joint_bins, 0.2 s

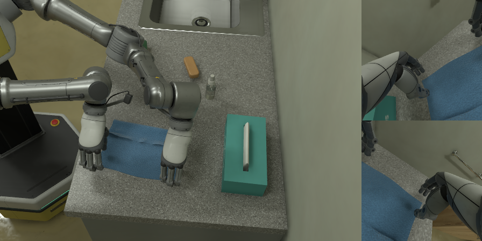R joints 104 6 -89 50 -104 97 -68, 668 119 37, 0 0 -100, 63 -78 0, 49, tips 13 18 134, 25 84 136, 7 83 135, -11 84 131. L joints 68 37 -30 58 75 -77 -28, 833 247 38, 0 0 -100, -63 78 0, 50, tips 13 -17 135, 25 -84 135, 6 -84 136, -11 -84 132. Torso joints 649. Camera 1247 -91 1003, -44 40 -81, 65 76 2

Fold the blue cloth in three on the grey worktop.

128 128 128 129 128 128 131 107 129 131 128 128 125 128 128 125 128 128 125 128 128 128 128 127 129 127 125 104 129 123 128 128 131 128 128 131 128 128 131 128 128
